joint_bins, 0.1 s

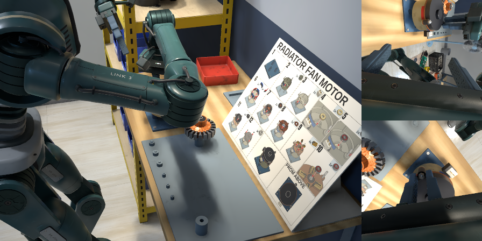R joints 75 21 -80 111 -101 99 31, 370 -25 124, 1 1 -100, -84 54 0, 17. L joints 112 103 -123 136 -57 50 -172, 302 217 178, 19 -79 -59, -24 -62 75, 110. Torso joints 432. Base. Camera 139 -965 711, 24 78 -57, 96 -29 1

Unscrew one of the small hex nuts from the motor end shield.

128 128 128 129 128 128 129 29 128 128 128 128 128 128 128 255 128 128 128 128
